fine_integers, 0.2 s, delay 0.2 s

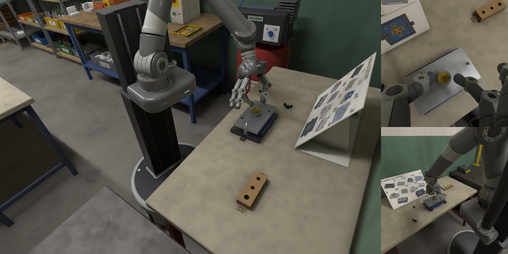R 433 266 140, 48 -20 -86, -35 -94 3, 34, tips 0 -29 176, 30 107 170, 0 28 178, -30 107 170. Base. Camera 907 -425 725, -62 43 -66, 64 76 -10
43334,26557,13957,28709,-5014,7919,3409,0,-2911,17561,3034,10670,17008,0,2828,17778,-3034,10679,17009,0,0,0

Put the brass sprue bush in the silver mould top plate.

43339,26527,14604,28689,-5004,7929,3601,0,-3029,17557,3034,12391,15746,0,2829,17774,-3034,12399,15747,0,2,-1
